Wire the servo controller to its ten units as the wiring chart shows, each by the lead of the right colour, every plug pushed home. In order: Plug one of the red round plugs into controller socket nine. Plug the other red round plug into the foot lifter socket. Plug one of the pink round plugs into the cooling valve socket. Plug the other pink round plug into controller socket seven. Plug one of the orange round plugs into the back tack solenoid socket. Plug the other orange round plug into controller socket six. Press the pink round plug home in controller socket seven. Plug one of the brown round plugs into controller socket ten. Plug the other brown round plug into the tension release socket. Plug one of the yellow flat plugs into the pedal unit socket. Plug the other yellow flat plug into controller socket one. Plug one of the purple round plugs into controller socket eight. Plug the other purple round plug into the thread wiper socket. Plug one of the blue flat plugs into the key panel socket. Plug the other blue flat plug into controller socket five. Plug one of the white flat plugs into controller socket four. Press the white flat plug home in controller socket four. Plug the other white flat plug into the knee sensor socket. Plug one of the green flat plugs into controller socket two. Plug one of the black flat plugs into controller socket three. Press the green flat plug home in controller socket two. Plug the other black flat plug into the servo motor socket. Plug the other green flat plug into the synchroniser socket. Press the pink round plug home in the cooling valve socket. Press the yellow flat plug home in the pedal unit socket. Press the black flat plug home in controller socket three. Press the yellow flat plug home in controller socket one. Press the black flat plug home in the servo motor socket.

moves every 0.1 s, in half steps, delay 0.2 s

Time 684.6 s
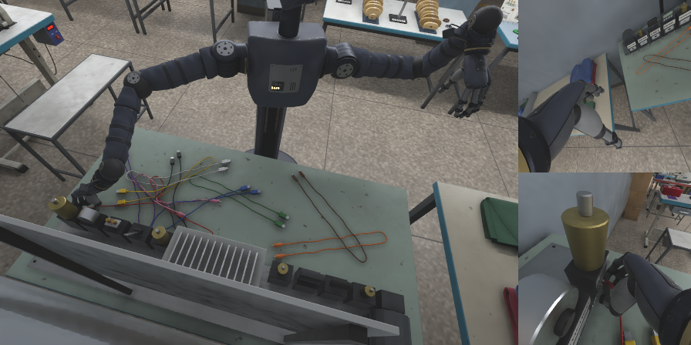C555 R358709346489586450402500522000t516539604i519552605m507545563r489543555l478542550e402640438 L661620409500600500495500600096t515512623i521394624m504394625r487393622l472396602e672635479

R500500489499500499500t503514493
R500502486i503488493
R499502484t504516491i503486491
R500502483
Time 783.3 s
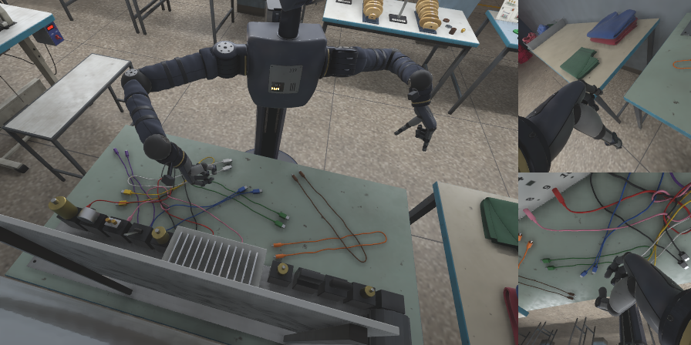C555 R473676369591534522467594491011t518529607i518565608m506543574r490541566l478540559e403635434 L659671413482597482428500570071t515512623i515396624m506456578r490460570l478461562e660648516

Lr500500498 B500500492
Lr500500499 B500500485
B500500478
R499500501 L499498499 B500500471
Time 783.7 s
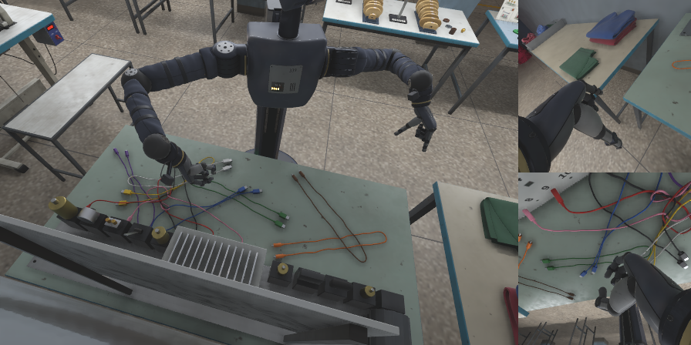C555 R471676370592534521467594492011t518529607i518565608m506543574r490541566l478540559e402635437 L658671411482597482429500571071t515512623i515396624m506457575r490460567l479461560e660648514

Le500508497 B500500465
R497500500 L499500499 B500500459
B500500453
R499500501 B500500447
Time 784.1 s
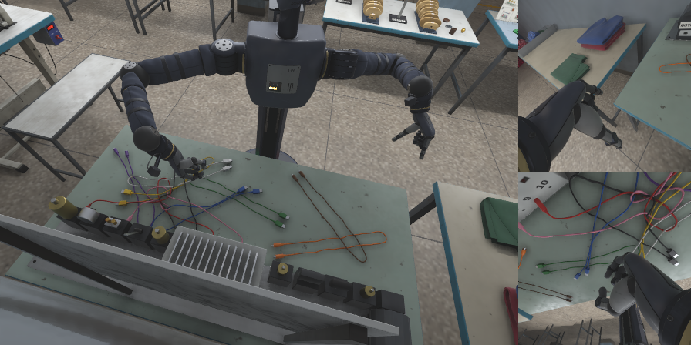C555 R461676376593534513466594495011t518529607i518565608m506543574r490541566l478540559e397634451 L650671400480597483436500577071t515512623i515396624m506457575r490460567l479461560e662649500

B500500442
R499500501 B500500437
B500500432
L499500499 B500500428
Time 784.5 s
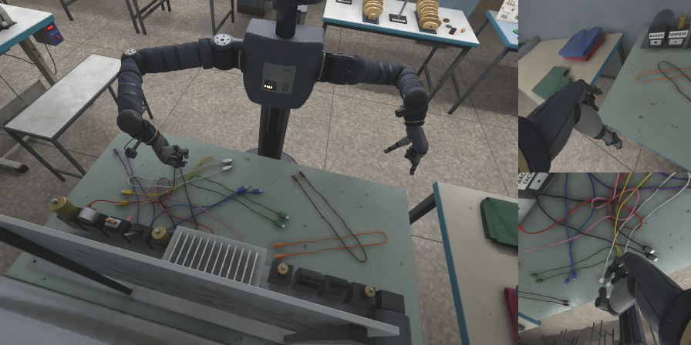C555 R443676390594534498466594500011t518529607i518565608m506543574r490541566l478540559e392635474 L634671382478597487449500586071t515512623i515396624m506457575r490460567l479461560e661649478

B500500425
B500500422
B500500419
B500500417
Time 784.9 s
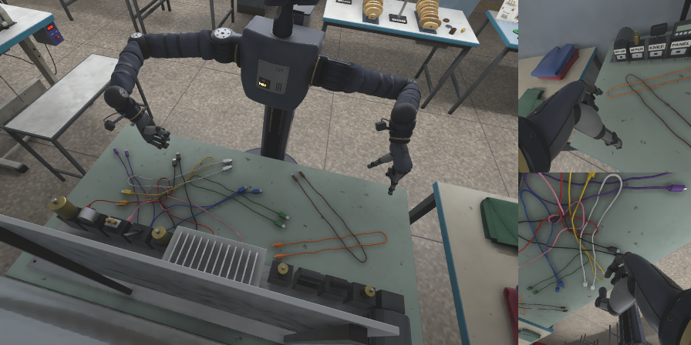C555 R423676411591534477467594508011t518529607i518565608m506543574r490541566l478540559e392635506 L608671362476597492469500595071t515512623i515396624m506457575r490460567l479461560e655649450

B500500415
B500500414
B500500413
B500500413
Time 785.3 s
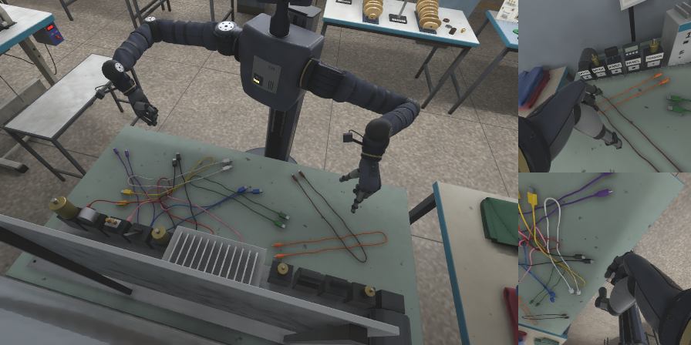C555 R407676441583534455470594516011t518529607i518565608m506543574r490541566l478540559e400635540 L574671348475597498493500600071t515512623i515396624m506457575r490460567l479461560e641649420

B500500414
B500500415
R501500501 B500500417
B500500419
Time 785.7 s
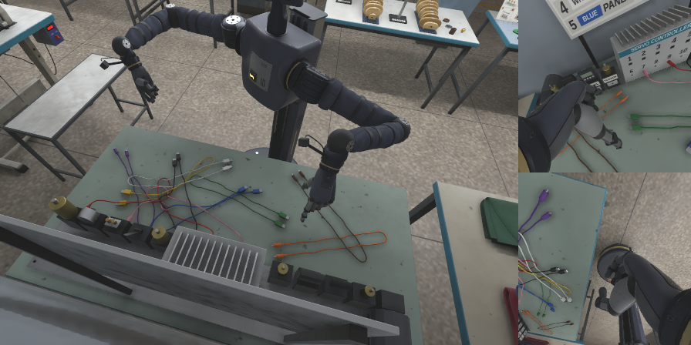C555 R398676474569534436475594523011t518529607i518565608m506543574r490541566l478540559e417635572 L536671342475597505519500598071t515512623i515396624m506457575r490460567l479461560e620649395

B500500422
B500500425
B500500429
B500500433
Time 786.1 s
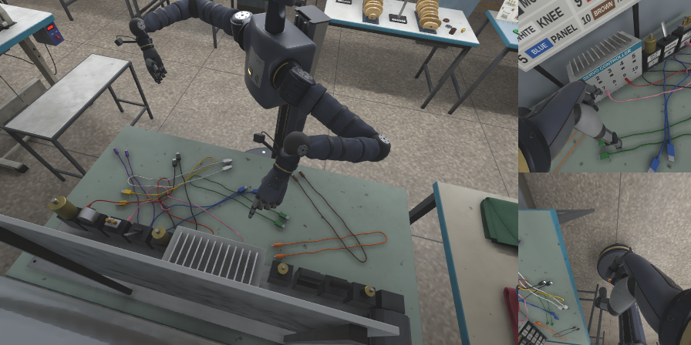C555 R398676507552534421481594528011t518529607i518565608m506543574r490541566l478540559e439635597 L500671345477597511542500591071t515512623i515396624m506457575r490460567l479461560e595649377

B500500438
B500500443
R499500499 B500500449
B500500454
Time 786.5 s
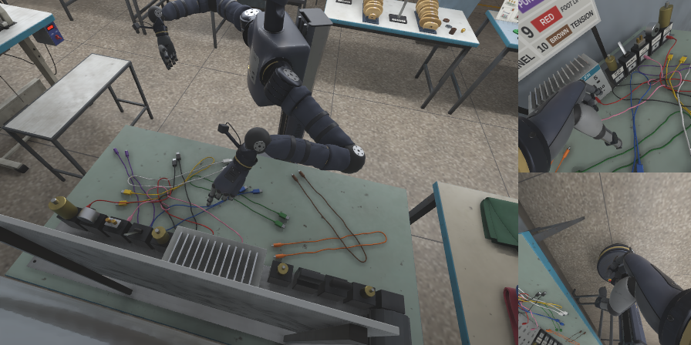C555 R404676533535534413487594531011t518529607i518565608m506543574r490541566l478540559e461635613 L473671354479597515558500581071t515512623i515396624m506457575r490460567l479461560e572649367

L501500499 B500500460
B500500466
B500500473
R500498497 L503500500 B500500479
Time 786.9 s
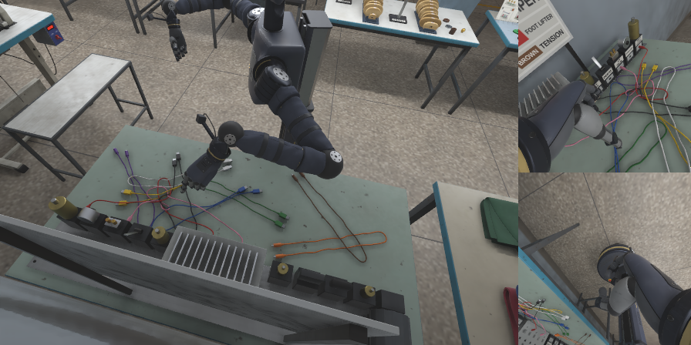C555 R410676549524534409491594533011t518529607i518565608m506543574r490541566l478540559e476635621 L455671363481597517569500573071t515512623i515396624m506457575r490460567l479461560e557649363

B500500486
L501500499 B500500493
R499500499 B504500498
B515500500
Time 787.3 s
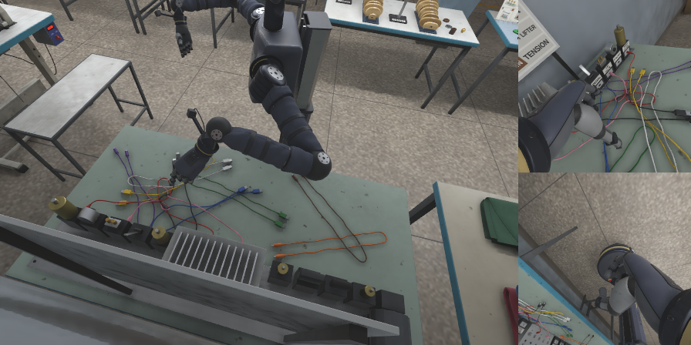C555 R413676556518534408493594533011t518529607i518565608m506543574r490541566l478540559e482635623 L449671368482597518573500569071t515512623i515396624m506457575r490460567l479461560e551649363

B530500501
L492502500 B543500500
B553500500
B559500500
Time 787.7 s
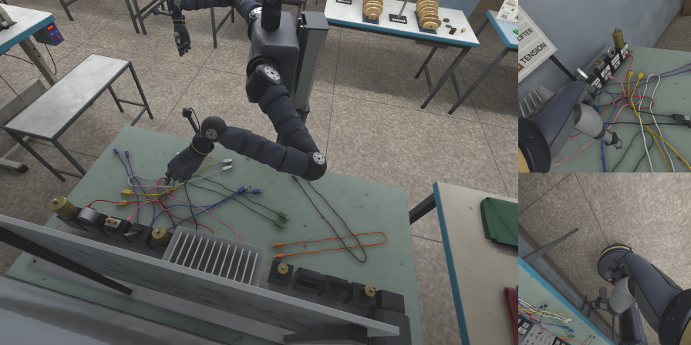C555 R406675556518534408492594533011t518529607i518565608m506543574r490541566l478540559e470635623 L441671367482597519573500569071t515512623i515396624m506457575r490460567l479461560e540649363

B560500500
B557500499
B550500499
B539500500
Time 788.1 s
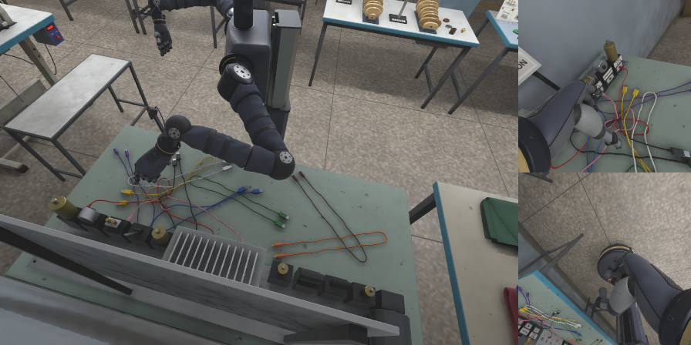C555 R380676556518534408493594533011t518529607i518565608m506543574r490541566l478540559e446635623 L415671367483597519573500569071t515512623i515396624m506457575r490460567l479461560e515649362

B526500500
hold
B502500505
B499500515
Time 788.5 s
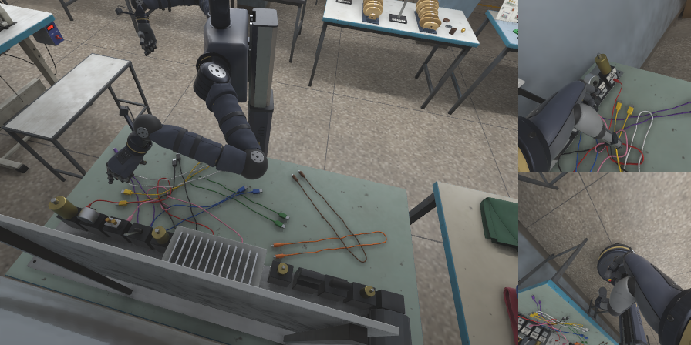C555 R364676556518534408493594533011t518529607i518565608m506543574r490541566l478540559e434635623 L399671367483597519573500568071t515512623i515396624m506457575r490460567l479461560e503649362

B500500527
R497502497 L497502497 B500500538
R496502496 B500500548
R500500497500498500500 L504500499 B500500557
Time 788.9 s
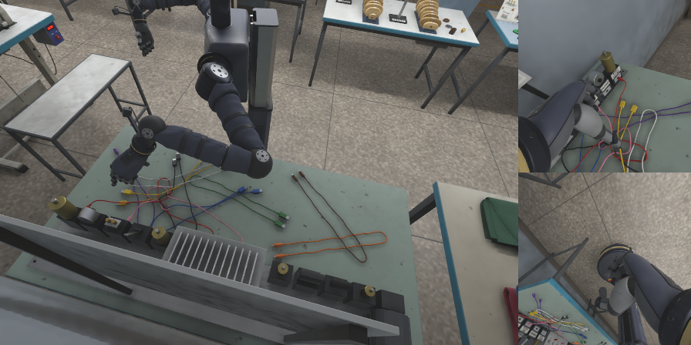C555 R362676549523534409491594533011t518529607i518565608m506543574r490541566l478540559e425635619 L407671363481597517569500572071t515512623i515396624m506457575r490460567l479461560e512649364

B500500564
R501498499 B500500570
B500500575
B500500578
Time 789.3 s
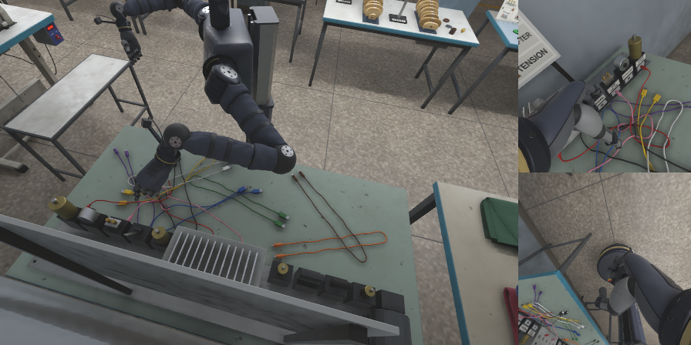C555 R354676527539534415485594531011t518529607i518565608m506543574r490541566l478540559e402635605 L431671351479597514555500583071t515512623i515396624m506457575r490460567l479461560e535649372

L501500499 B500500580
B500500580
B500500579
R500500500 B500500577
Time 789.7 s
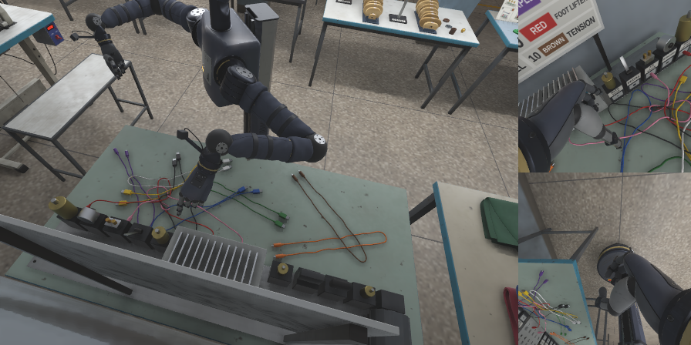C555 R349676495558534426479594527011t518529607i518565608m506543574r490541566l478540559e377635583 L464671343476597509535500594071t515512623i515396624m506457575r490460567l479461560e562649387

B500500572
B500500566
B500500558
B500500550
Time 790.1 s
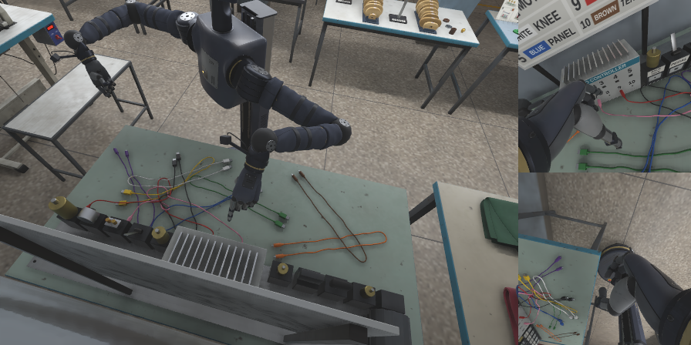C555 R351676465573534441473594521011t518529607i518565608m506543574r490541566l478540559e360635558 L498671342475597503513500599071t515512623i515396624m506457575r490460567l479461560e582649406

L499500501 B500500541
R499500501 L497500500 B500500531
R499500504 B500500519
B500500508
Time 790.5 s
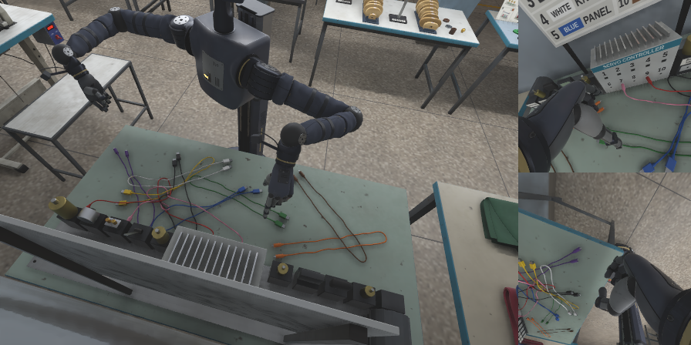C555 R356676447581534452471594517011t518529607i518565608m506543574r490541566l478540559e352635541 L519671345474597500499500600071t515512623i515396624m506457575r490460567l479461560e592649419

L497498500
hold
hold
R500500500
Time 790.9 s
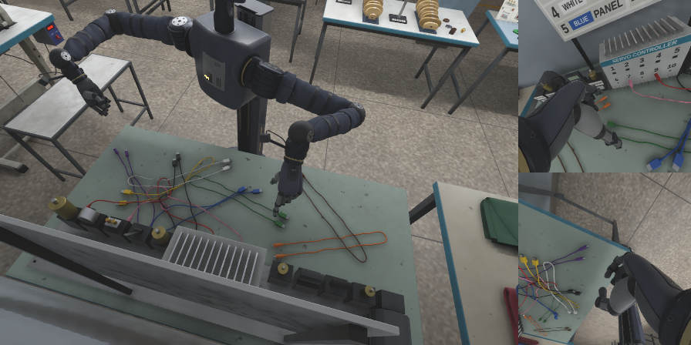C555 R357676444582534454470594516011t518529607i518565608m506543574r490541566l478540559e352635539 L522671346474597499496500600071t515512623i515396624m506457575r490460567l479461560e593649420

hold
hold
R496500493 L501506496t500493501i500507501
R490500484 L506516489500498500500t500488501i500512501
R483500474500498500500 L509526483t500487501i500511500
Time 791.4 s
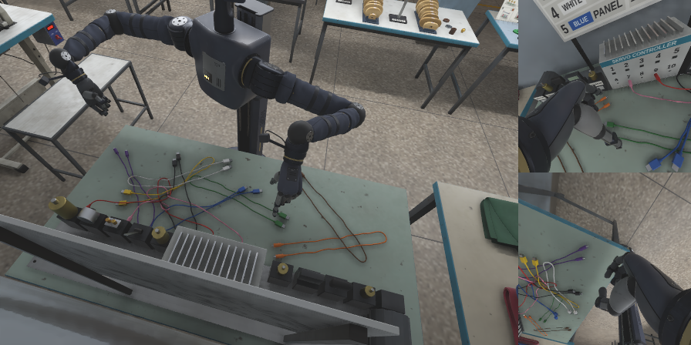C555 R357676444582534453470594516011t518529607i518565608m506543574r490541566l478540559e351635539 L522671346474597499497500600068t515510624i515399625m506457575r490460567l479461560e593649420

R478500466 L510534476500496500500t500489497i500506498
R472498457500498500500 L511542472500494500500t500489491i500508488
R466498452500498500500 L513548468500494500500t501487483i501511482e497504494
R464500449500498500500 L513550465500494500500i501510485e497506491
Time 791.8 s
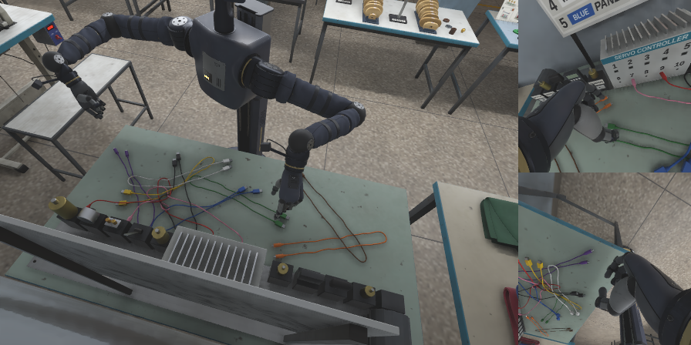C555 R352676437582534454470594516011t518529607i518565608m506543574r490541566l478540559e349636531 L524678341475597499494500600043t515493621i515414623m506457575r490460567l479461560e593648420

R465500450500498500500 L513550462499494501500t500489491i501510493e497502489
R465500450 L514550463499494501500t500490497i501510499e497498489
R464500452500498500500 L516550465500496500500t501490499i501510500e496498487
R465502450 L513552468500496500500t501492500i501505500e494498483
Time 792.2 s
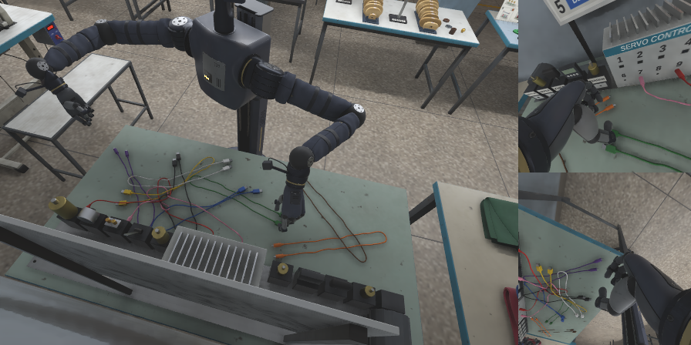C555 R344676426583534456470594516011t518529607i518565608m506543574r490541566l478540559e348636517 L527689333474597497490500599021t516479607i517429608m506457575r490460567l479461560e593648418

R466502449 L509556469t500502500i500502499r500500499e494498480
R466500449501498501500 L504558473499496499500t500498498i501508497m500500497r500500497l500499498e493500479
R465496450 L502554476t500500499i500501500m500500499r500500499l500500499e492498477
R469498457 L502548482t501497500m500500501r500500501
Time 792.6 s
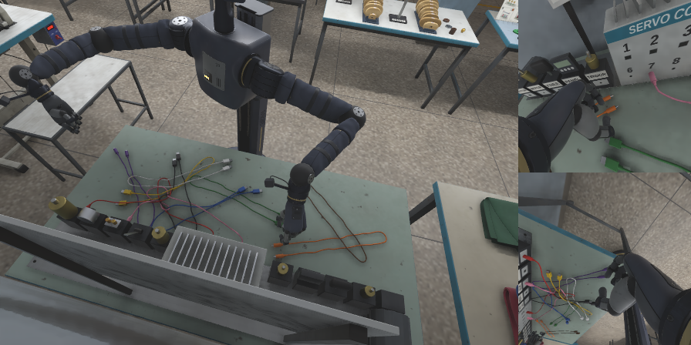C555 R337676416584534458470594516011t518529607i518565608m506543574r490541566l478540559e349636500 L529701326474597497487500599013t517474606i518435607m506457574r490460566l479461559e591648413

R475500466499500501500 L500540486t500496499i500503499m500500501r500500501
R482500476 L500528492t501490496i502511495m500500497r500500497l500499498e496484482
R489500483 L500518494t500500501i500499501m500500501r500500501l500500501e499480484
R494500491500500500500 L500510497m500500502r500500501
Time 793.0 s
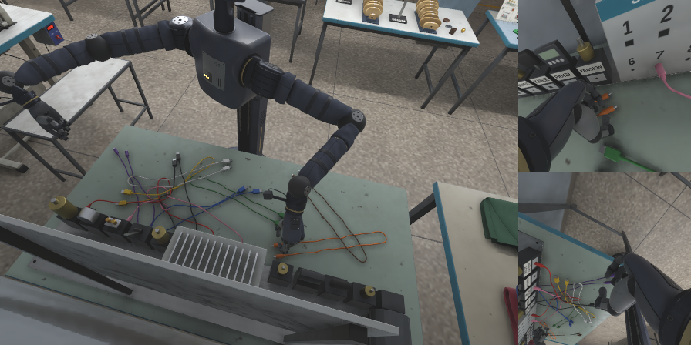C555 R331676408584534458470594515011t518529607i518565608m506543574r490541566l478540559e353634484 L529710323475597497487500599004t518468604i519441605m506457573r490460565l479461558e590646409

hold
hold
hold
hold
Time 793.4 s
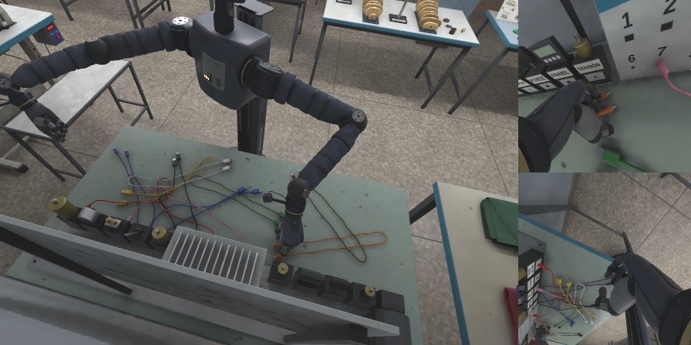C555 R331676407584534458470594515011t518529607i518565608m506543574r490541566l478540559e355634481 L529711323475597496487500599010t517471607i518435608m506457575r490460566l478461560e590644408

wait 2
L500504500e500492497
L500506500e500486494
L499506501501500501500e500486494
L499506501e500488494
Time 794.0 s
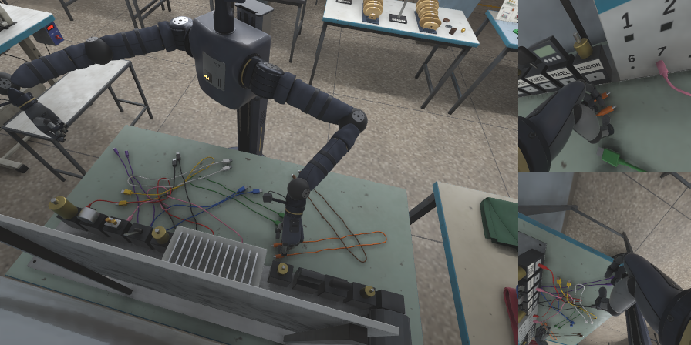C555 R331676407584534458470594515011t518529607i518565608m506543574r490541566l478540559e355634481 L529712323475597496487500599010t517471607i518435608m506457575r490460566l478461560e590643407

L500506500e500488494
L501506501e500488494
L500504503e499490496
L499504504e500494497
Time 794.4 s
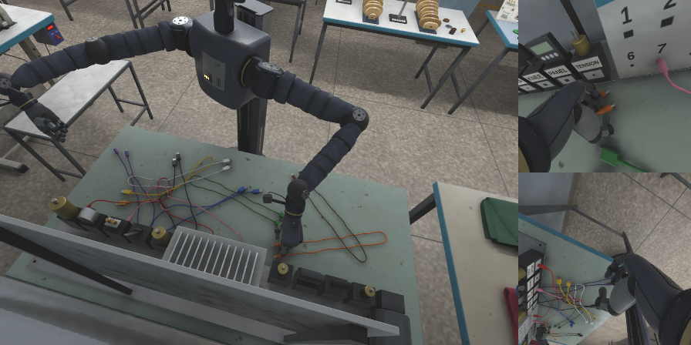C555 R331676407584534458470594515011t518529607i518565608m506543574r490541566l478540559e355634481 L528713323474597497487499599010t517471607i518435608m506457575r490460566l478461560e589640406

L499502504
L499502507
L499496507
L500498508
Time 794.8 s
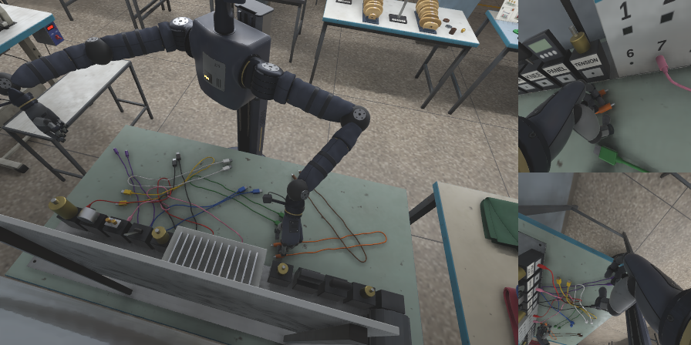C555 R331676407584534458470594515011t518529607i518565608m506543574r490541566l478540559e355635481 L528714324474597497487499599010t517471607i518435608m506457575r490460566l478461560e589640406

L499500507
L497500506
L499500504
L501500504
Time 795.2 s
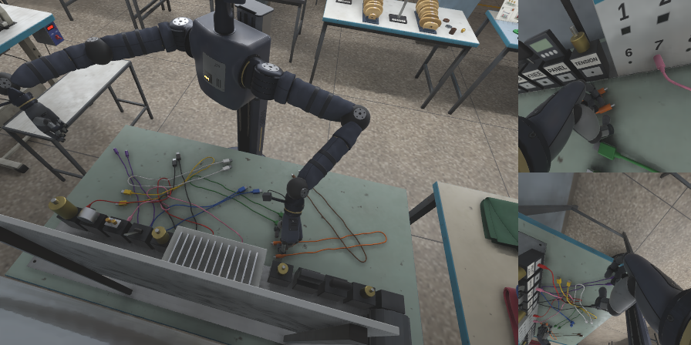C555 R331676407584534458469594515011t518529607i518565608m506543574r490541566l478540559e355635481 L528713325474597497487500599010t517471607i518435608m506457575r490460566l478461560e590640406

hold
hold
hold
hold
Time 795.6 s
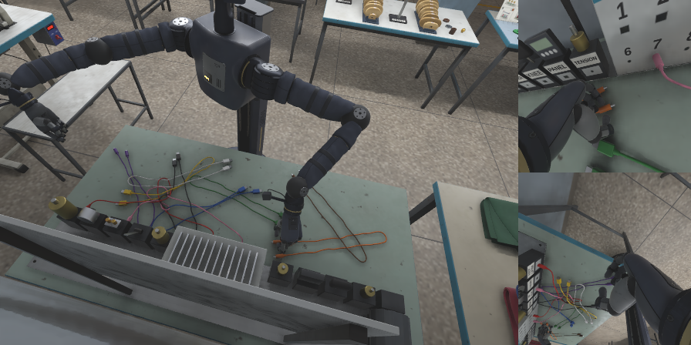C555 R331676407584534458470594515011t518529607i518565608m506543574r490541566l478540559e355635481 L528713326474597497487500599010t517471607i518435608m506457575r490460566l478461560e590640407

L500500500500504500500
L501500499500508500500
L500500497497510500500
L500502494497510500500
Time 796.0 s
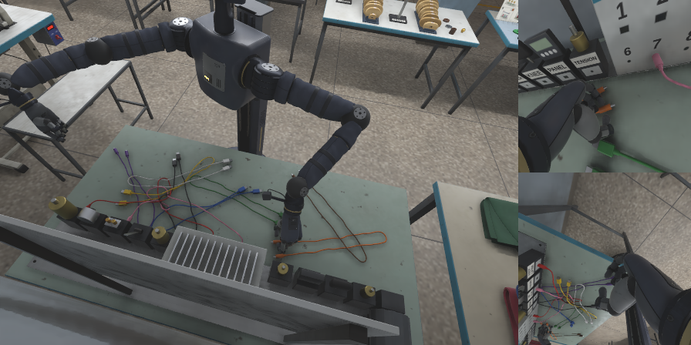C555 R331676407584534458470594515011t518529607i518565608m506543574r490541566l478540559e355635481 L528714326474597497489499599010t517471607i518435608m506457575r490460566l478461560e590639407

L501504496500508500500
L500504497
L499504499500502500500
L500506500
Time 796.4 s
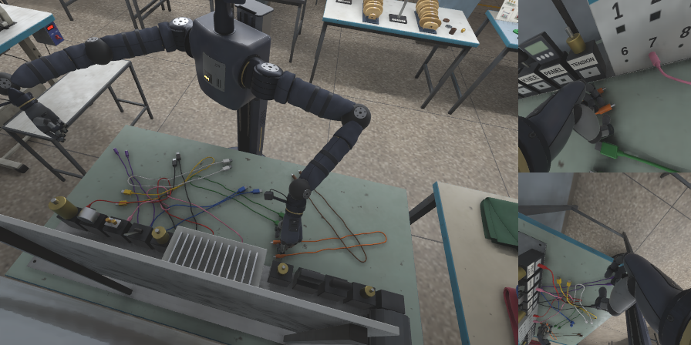C555 R331676407584534458470594515011t518529607i518565608m506543574r490541566l478540559e355635481 L528714325474597499495500600010t517471607i518435608m506457575r490460566l478461560e590639406

L500506500
L499506501
L499506501
L500500500
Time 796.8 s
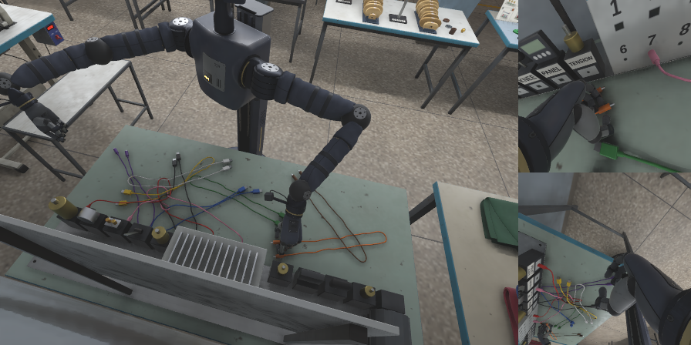C555 R331676407584534458470594515011t518529607i518565608m506543574r490541566l478540559e355635481 L528715325474597499495500600010t517471606i518435608m506457575r490460566l478461560e590639406

hold
hold
hold
hold
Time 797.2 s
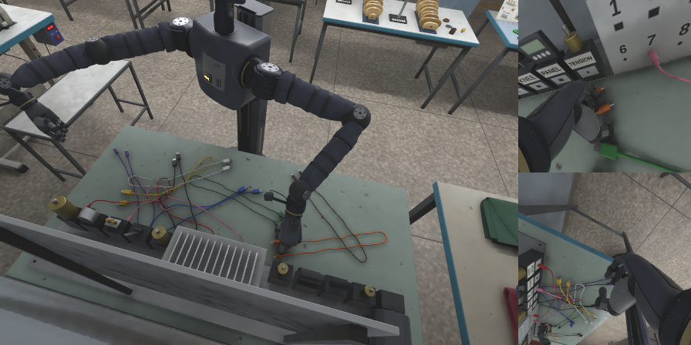C555 R331676407584534458470594515011t518529607i518565608m506543574r490541566l478540559e355635481 L528715325474597499495500600010t517471606i518435608m506457575r490460566l478461560e590639406

Lt500501500
Lt500497500i500504500
L501500501t500495500i500505500
Li500505500
Li501505500
L500502500i501505500
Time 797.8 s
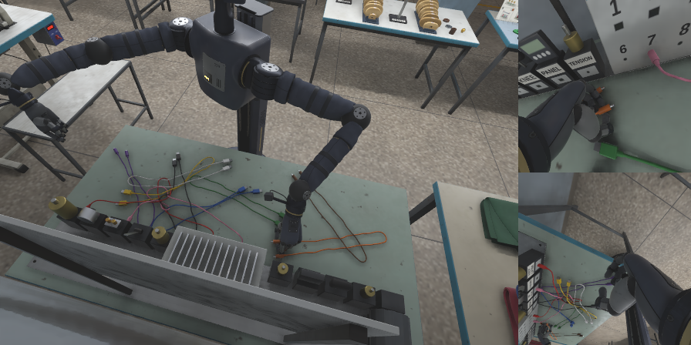C555 R331676407584534458470594515011t518529607i518565608m506543574r490541566l478540559e355635481 L528715325474597499495500600004t518467606i518439608m506457575r490460566l478461560e590639406

Lt500501499i500503498
Lt501493496i501508495m500500498r500500498l501500498
Lt502486492i503513491m500500497r500500497
Lt502483490i503515490m500500497r500500497l501500497
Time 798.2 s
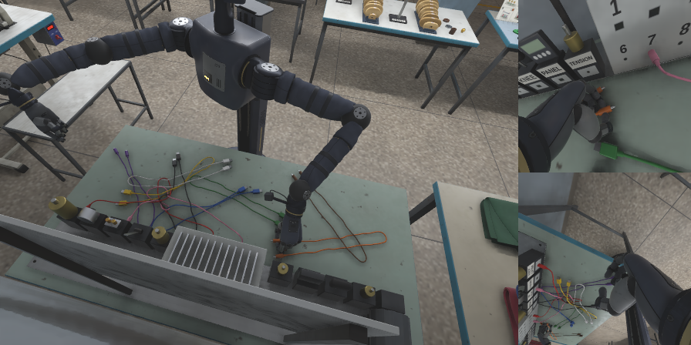C555 R331676407584534458470594515011t518529607i518565608m506543574r490541566l478540559e355635481 L528715325474597499495500600002t518467606i519443607m506457574r490460566l479461559e590639406

L499500499t502484491m500500497r500500497l501500497
Lt502486493i503513493m500500497r500500497
L499502501t501491496i501510496m500500497r500500497l500500498
Lt501494497i501508497m500500497r500500497l500500498
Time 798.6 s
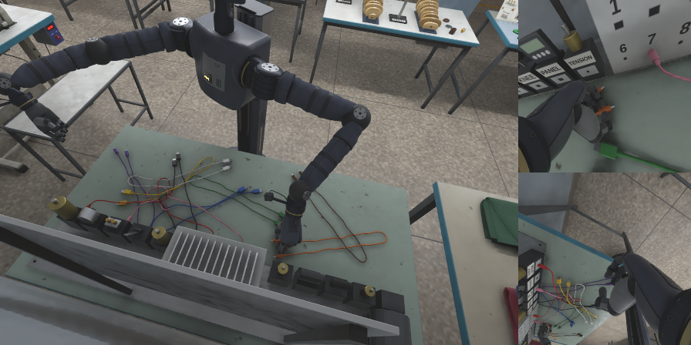C555 R331676407584534458470594515011t518529607i518565608m506543574r490541566l478540559e355635481 L528715325474597499495500600000t518465605i519443607m506457570r490460562l479461556e590639406

L500504500t501492496i502509496m500500497l500500498
L500504500t501490495i502511494m500500497r500499497l500499498
Lt501488494i502512493m500500497l500499498
Lt502486493i503514492
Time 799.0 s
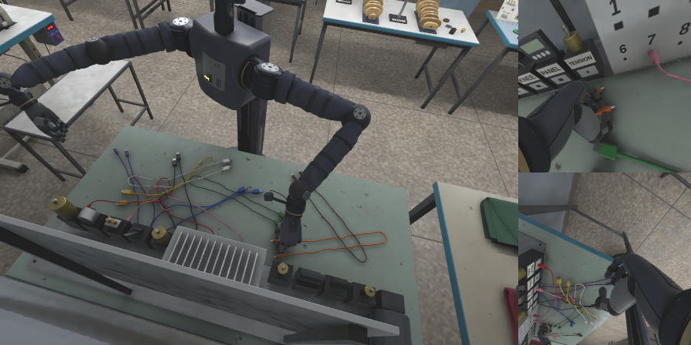C555 R331676407584534458470594515011t518529607i518565608m506543574r490541566l478540559e355635481 L528715325474597498495501600000t518465605i519443607m506457566r490460558l479461553e590639405

L501502501t502484492i502515491m500499498r499499499l500499499
Lt502483490i500516490
Lm500499499r500499499l500499499
Lt503483490i503516490r500498499l500499499
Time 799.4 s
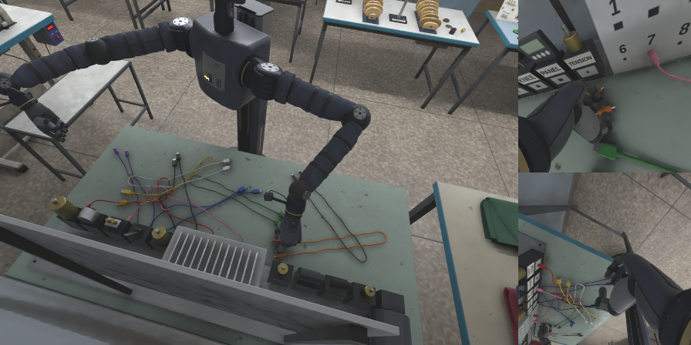C555 R331676407584534458470594515011t518529607i518565608m506543574r490541566l478540559e355635481 L528715325474597498495500600000t517465605i519444607m506456563r490459557l478459551e590638406

hold
L500502500
hold
hold
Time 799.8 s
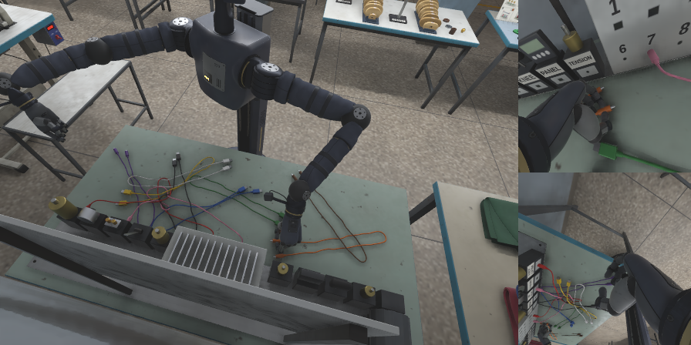C555 R331676407584534458470594515011t518529607i518565608m506543574r490541566l478540559e355635481 L528715325474597499495500600000t518465605i519444607m506455563r490457556l478458551e590638405

L500494500
L501484501
L497472503t502485491i503515491
L487466507500502500500t501489494i502511494m500499499
L472466517t501493497i501507497r500499499
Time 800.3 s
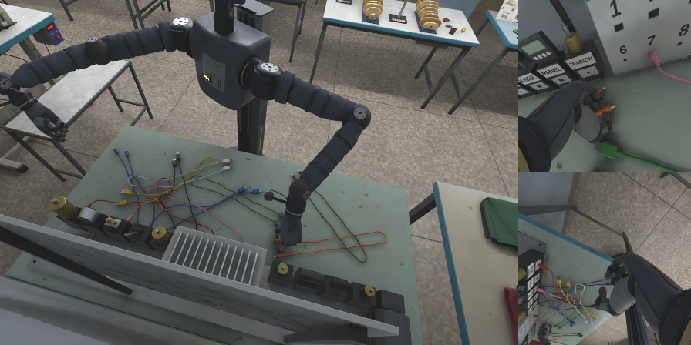C555 R331676407584534458470594515011t518529607i518565608m506543574r490541566l478540559e355635481 L528713325474597499495500600000t518465605i519444607m506455563r490457556l478458551e590638407

L460472525500504500500
L452478528500504500500
L449482528500504500500e496504490
L448484529500504500500r500501500e492506486
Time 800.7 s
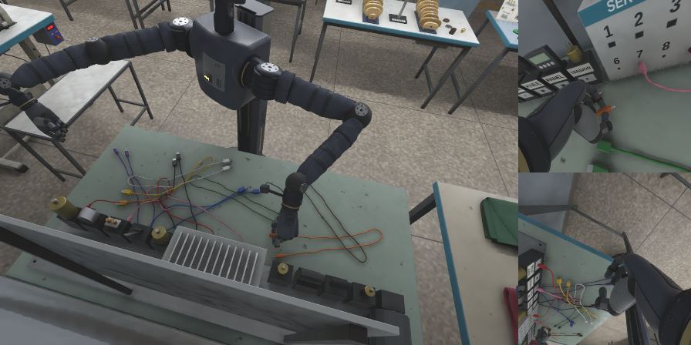C555 R331676407584534458470594515011t518529607i518565608m506543574r490541566l478540559e355635481 L522707329474597499497500600002t518465606i518443608m506454562r490456555l478458550e590638407

L446486528500504500500m500500501e490500479
L445490524e485496470
L443496522e480498463
L443494517
